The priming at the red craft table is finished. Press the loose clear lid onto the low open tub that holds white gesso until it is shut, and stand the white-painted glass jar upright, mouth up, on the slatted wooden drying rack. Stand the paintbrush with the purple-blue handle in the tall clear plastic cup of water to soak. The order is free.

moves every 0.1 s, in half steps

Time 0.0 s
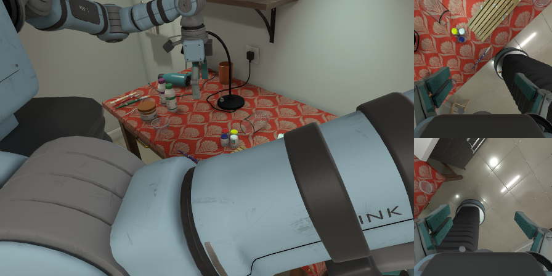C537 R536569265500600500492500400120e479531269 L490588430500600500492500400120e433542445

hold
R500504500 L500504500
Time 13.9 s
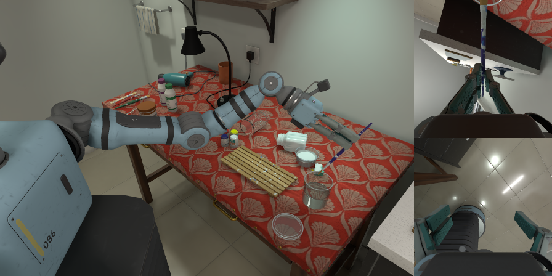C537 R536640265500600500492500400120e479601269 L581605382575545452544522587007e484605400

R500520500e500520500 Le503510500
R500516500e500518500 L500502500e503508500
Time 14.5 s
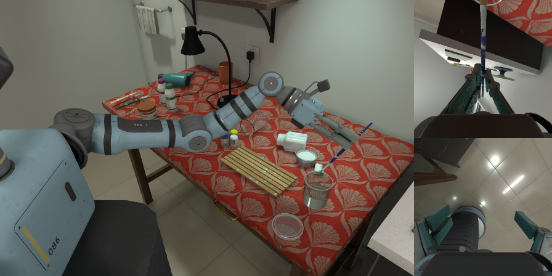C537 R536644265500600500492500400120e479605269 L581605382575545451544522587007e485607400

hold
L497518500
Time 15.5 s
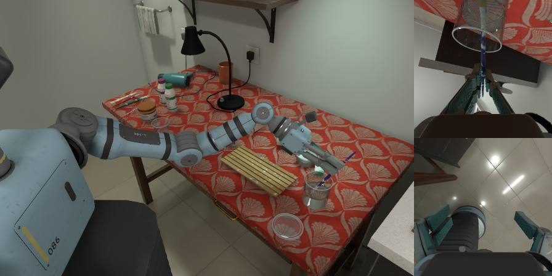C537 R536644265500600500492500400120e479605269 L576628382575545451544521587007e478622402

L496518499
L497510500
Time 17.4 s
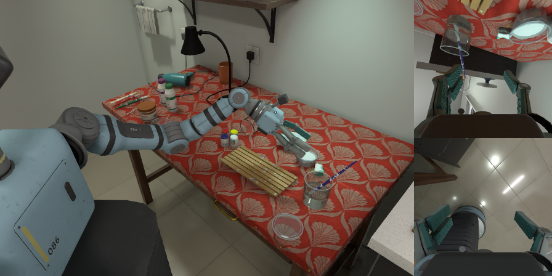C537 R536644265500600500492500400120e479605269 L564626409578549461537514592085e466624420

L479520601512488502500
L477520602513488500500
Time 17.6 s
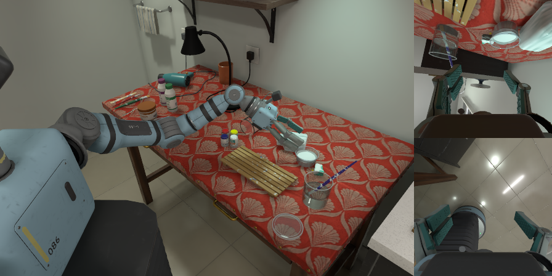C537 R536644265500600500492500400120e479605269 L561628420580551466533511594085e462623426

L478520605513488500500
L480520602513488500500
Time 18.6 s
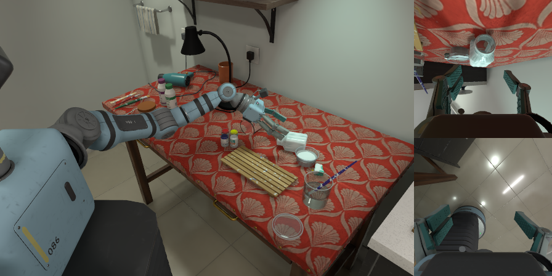C537 R536644265500600500492500400120e479605269 L558638447583553481522500597085e457618433

L506510499
L514524498
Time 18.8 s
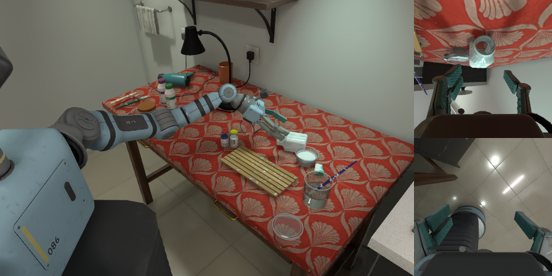C537 R536644265500600500492500400120e479605269 L559640447583553481522500597085e457619433

L520532498
L521536496
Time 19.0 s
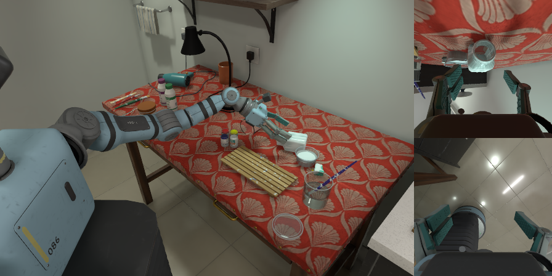C537 R536644265500600500492500400120e479605269 L561643447583553481523500597085e460619431

L521538496
L518536497
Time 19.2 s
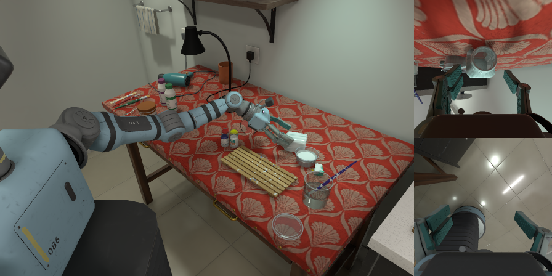C537 R536644265500600500492500400120e479605269 L564648446583553480523500597085e463618428

L517532495
L514524496
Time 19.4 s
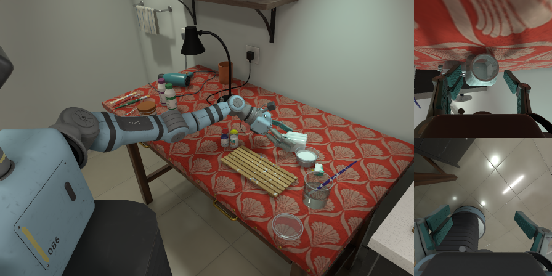C537 R536644265500600500492500400120e479606269 L565651446583553480523500597085e466617426

L507512498
L503504500
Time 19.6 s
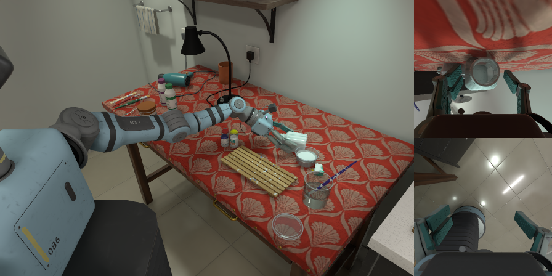C537 R536644265500600500492500400120e479605269 L566652445583553481523500597085e467616425

hold
hold
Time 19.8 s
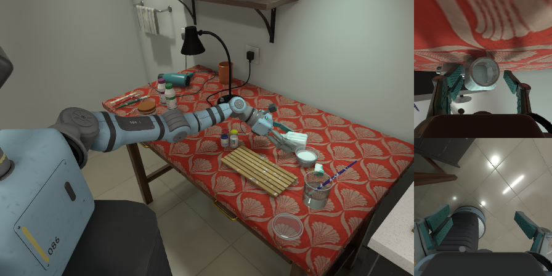C537 R536644265500600500492500400120e479605269 L566652446583553481522500597085e467616425

L500500500500500500460
hold
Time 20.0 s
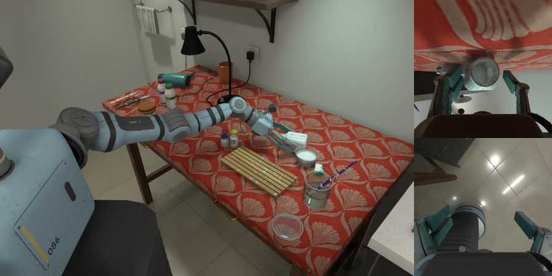C537 R536644265500600500492500400120e479605269 L566652446583553481522500597076e468616425

hold
hold
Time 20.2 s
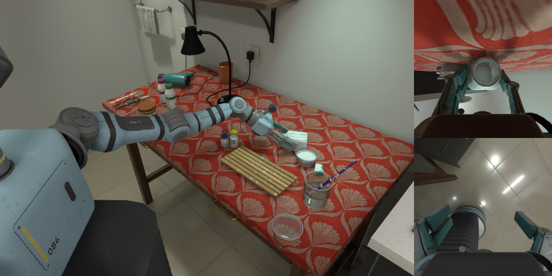C537 R536644265500600500492500400120e479605269 L566652446583553481522500597057e468616425

hold
hold
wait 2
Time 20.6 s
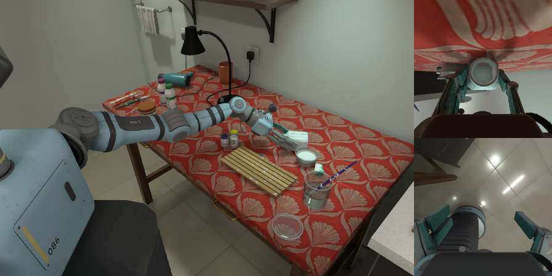C537 R536644265500600500492500400120e479605269 L566652446583553481522500597057e468616425

L497484500
L497468500503502500500
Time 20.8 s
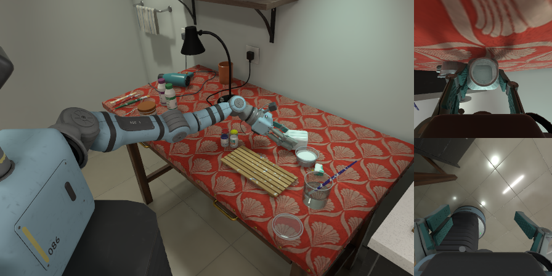C537 R536644265500600500492500400120e479605269 L566650446582553481522500597057e467616425

L493458499514512498500
L485456496528522497500
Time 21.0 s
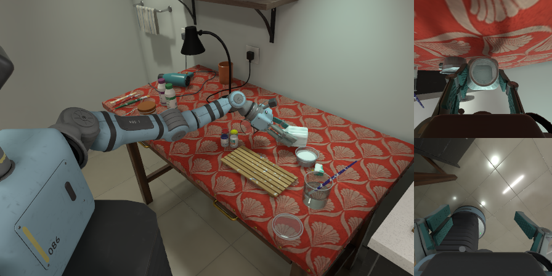C537 R536644265500600500492500400120e479605269 L565645446582555481528492596057e466616426

L480468497537528496500
L480486497539532496500
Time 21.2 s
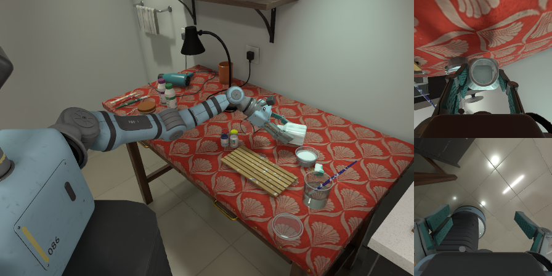C537 R536644265500600500492500400120e479605269 L563643445580556480538478590057e464617428

L480494497541534497500
L481494495542534498500
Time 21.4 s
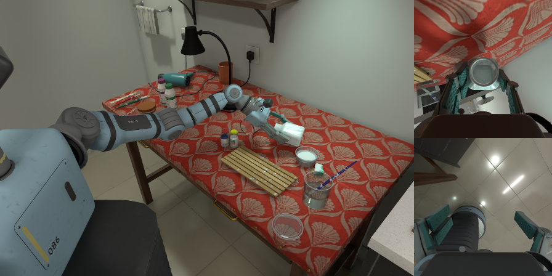C537 R536644265500600500492500400120e479605269 L560642445578559480548463580057e463617429

L482492493541534497500
L482490493541536497500
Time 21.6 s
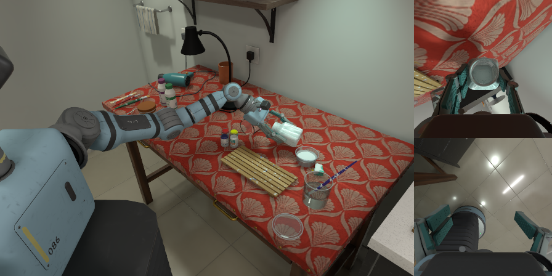C537 R536644265500600500492500400120e479605269 L559641444576561479557451566057e462617430

L482490493539536496500
L483490492539536496500
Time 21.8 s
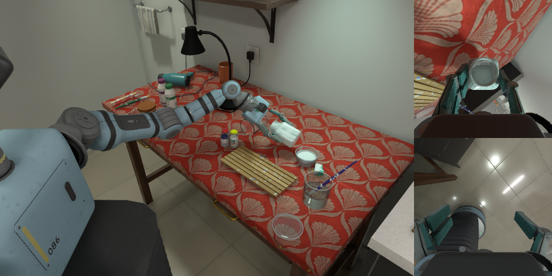C537 R536644265500600500492500400120e479605269 L557641444574563479564441550057e461617431

L483490489538538497500
L483490489538538497500
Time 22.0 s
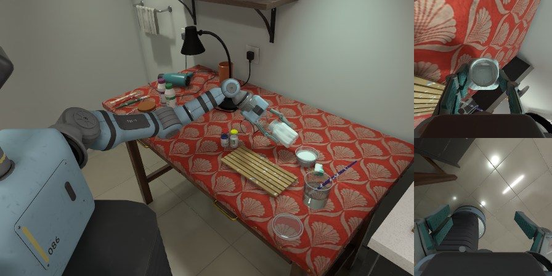C537 R536644265500600500492500400120e479605269 L555640443572566478569435531057e460617432

L483490489537538496500
L484490488537540496500
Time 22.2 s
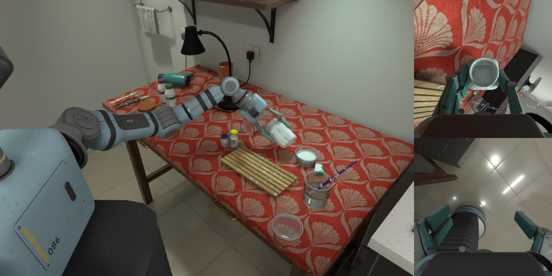C537 R536644265500600500492500400120e479605269 L553639441570568477571430510057e460617432

L486490486537540496500
L486490486535540495500
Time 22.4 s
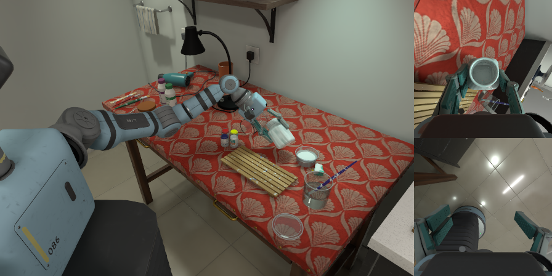C537 R536644265500600500492500400120e479605269 L551638440567570477570429490057e460616432

L485490483535540495500
L484490482532540495500
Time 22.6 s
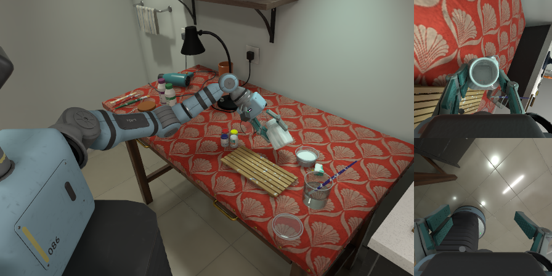C537 R536644265500600500492500400120e479605269 L550637438565572476565431470057e459616433

L484490482532542495500
L485490480532542495500
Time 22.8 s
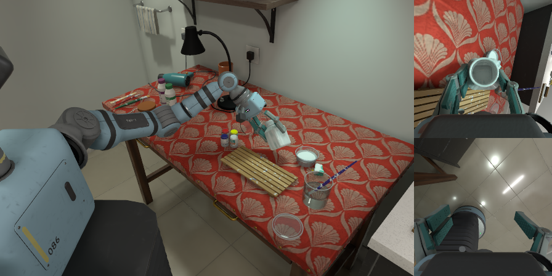C537 R536644265500600500492500400120e479605269 L548636436563574475558434452057e459616433

L483492479533544493500
L483492476532544495500
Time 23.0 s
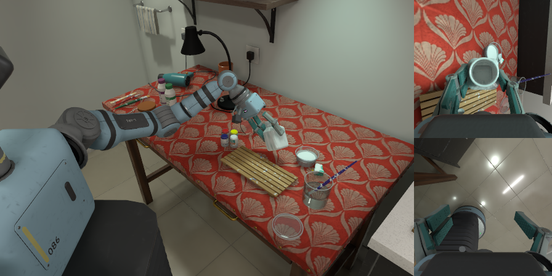C537 R536644265500600500492500400120e479605269 L546635434561575475547440435057e459616433

L483492476531544494500
L483492476531544494500
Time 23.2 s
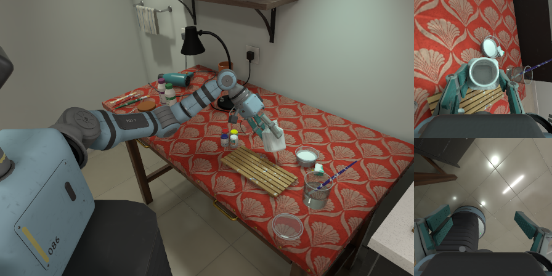C537 R536644265500600500492500400120e479605269 L544634431558577474534448422057e459617433

L480494477531546494500
L479494475528546494500
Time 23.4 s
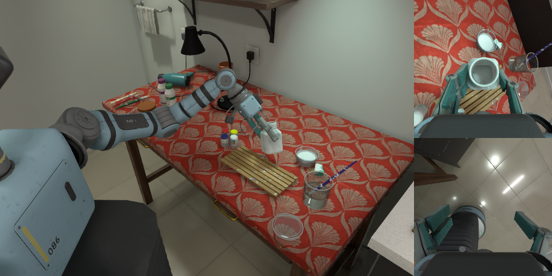C537 R536644265500600500492500400120e479605269 L542634429556579474518458411057e458617433

L479494475528546494500
L479496475525544494500
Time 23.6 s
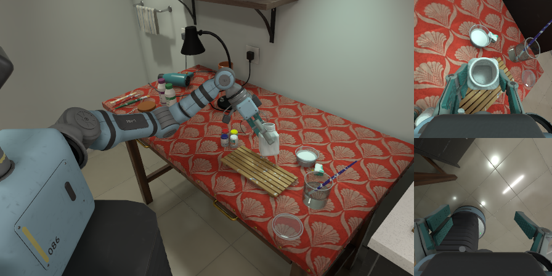C537 R536644265500600500492500400120e479605269 L540633426553580473501467406057e458617433

L478498473525546494500
L477498474525548494500
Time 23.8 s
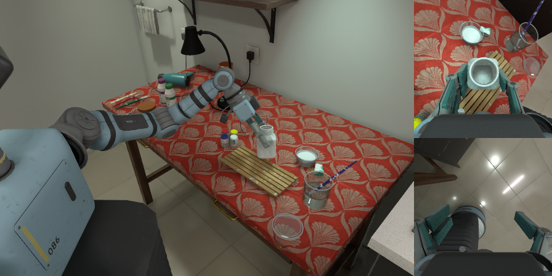C537 R536644265500600500492500400120e479605269 L538633423551582472484477404057e458618433

L476496476526548493500
L474498474525546492500
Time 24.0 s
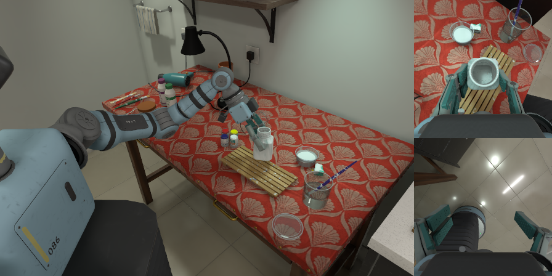C537 R536644265500600500492500400120e479605269 L535633421548583472467488406057e457618433

L474508474521544493500
L476516479518542494500
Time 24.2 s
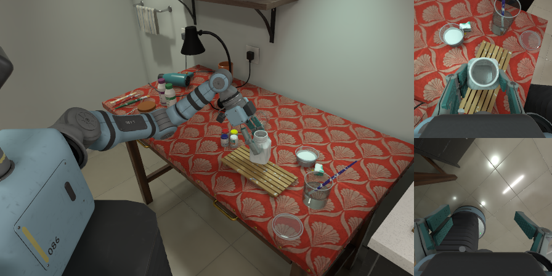C537 R536644265500600500492500400120e479605269 L532634418546584471451496413057e456619434

L484526488512528497500
L492530494506512499500
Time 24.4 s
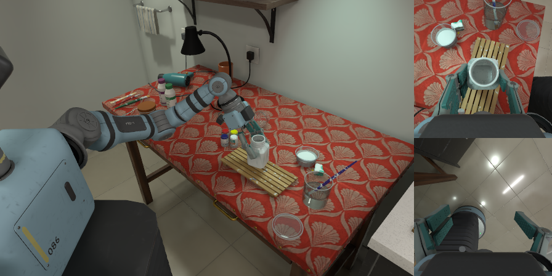C537 R536644265500600500492500400120e479605269 L531638417544585470444500417057e455620434

L497520498500504500500
hold
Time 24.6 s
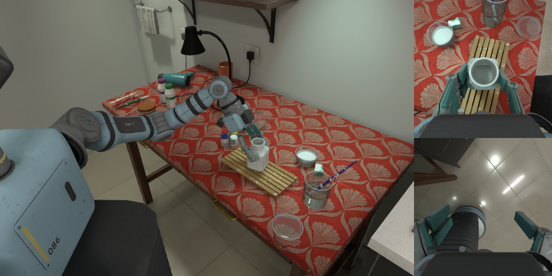C537 R536644265500600500492500400120e479605269 L531639417544585470443500418057e454621434

hold
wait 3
L500502500
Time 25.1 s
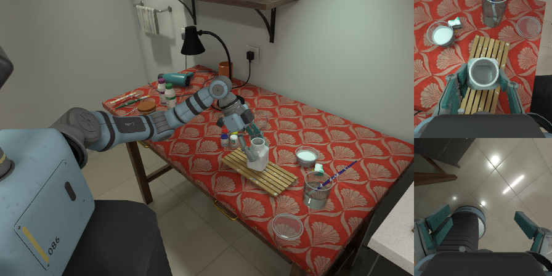C537 R536644265500600500492500400120e479605269 L531639417544585470443500418057e454621434

L498506499
L498508499
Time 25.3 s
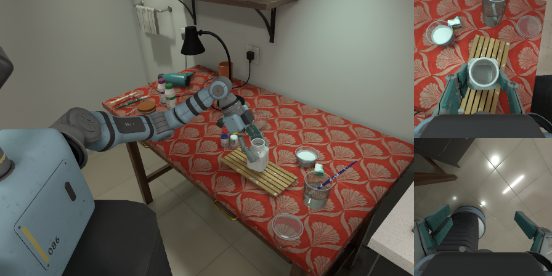C537 R536644265500600500492500400120e479605269 L531640417544585470443500418057e453622434

L500508500
L500508500
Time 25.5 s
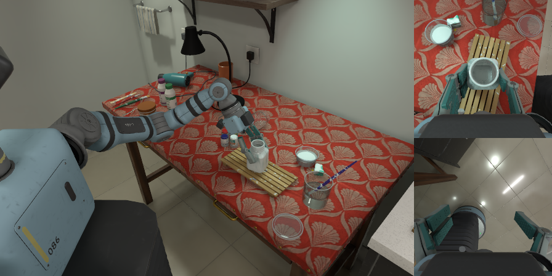C537 R536644265500600500492500400120e479605269 L531641417544585470443500418057e453622434

L500508500
L498508499
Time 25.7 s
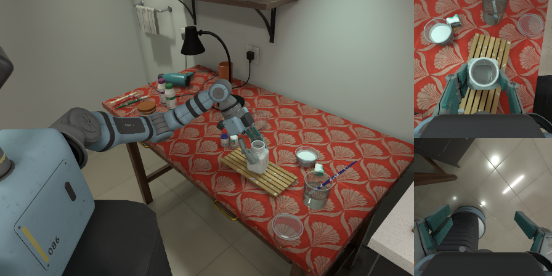C537 R536644265500600500492500400120e479605269 L531642417544585470443500418057e453622434

L500498500
L500498500
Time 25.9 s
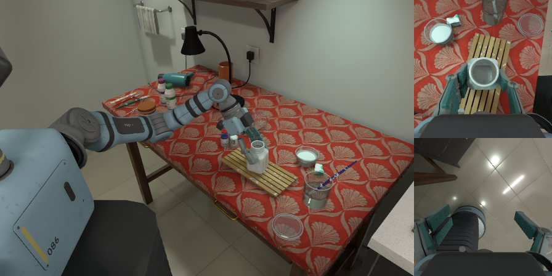C537 R536644265500600500492500400120e479605269 L531642417544585470443500418057e453622434

L500500500
hold
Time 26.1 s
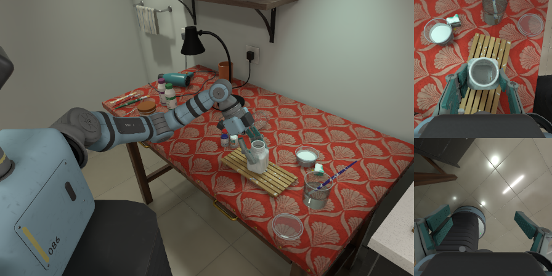C537 R536644265500600500492500400120e479605269 L531642417544585470443500418057e453622434

hold
hold
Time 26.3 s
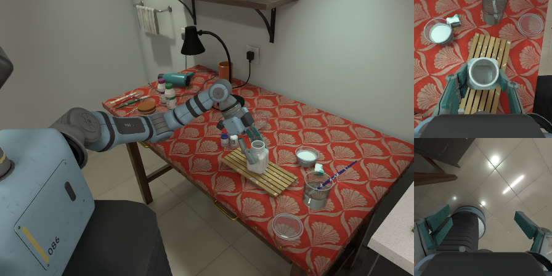C537 R536644265500600500492500400120e479605269 L531642417544585470443500418057e453622434

L500500500500500500521
hold
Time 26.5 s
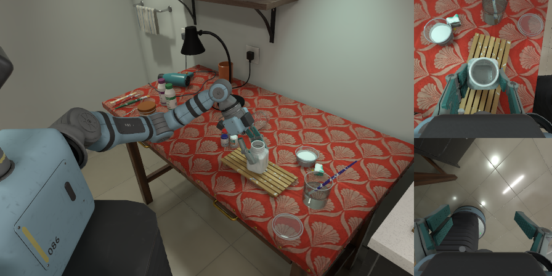C537 R536644265500600500492500400120e479605269 L531642417544585470443500418059e453622434

hold
hold
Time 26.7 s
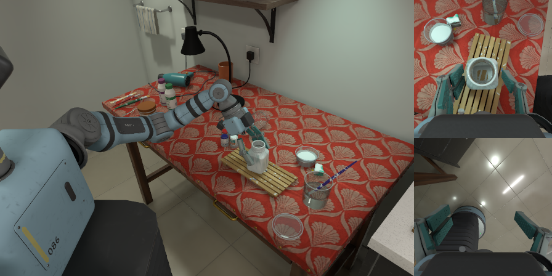C537 R536644265500600500492500400120e479605269 L531642417544585470443500418078e453622434

hold
hold
L496482502500500500518
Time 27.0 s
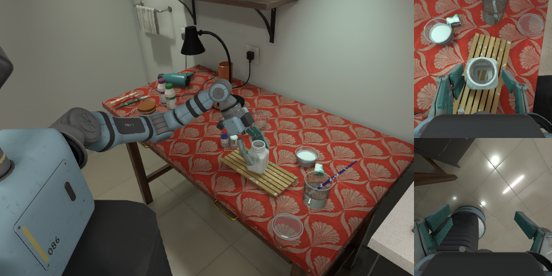C537 R536644265500600500492500400120e479605269 L531642417544585470443500418078e453622434

L492462504
L489442504
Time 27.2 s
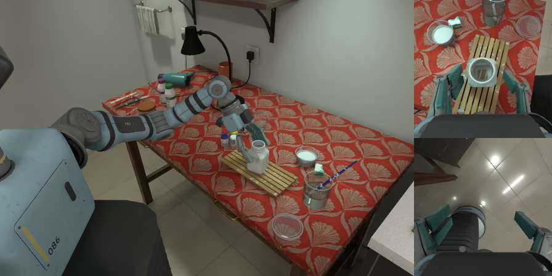C537 R536644265500600500492500400120e479605269 L530638417544585470443500418089e453620435

L490428500501502498500
L500424474502504488500
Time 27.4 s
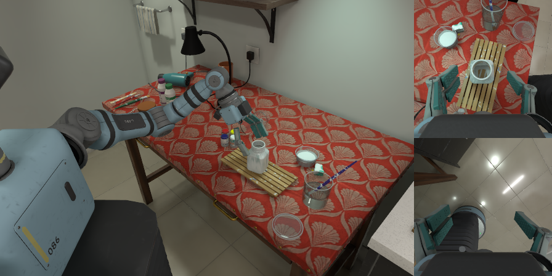C537 R536644265500600500492500400120e479605269 L529630418544584470443501418096e455617436

L510434442503508477500
L520468417503512474500
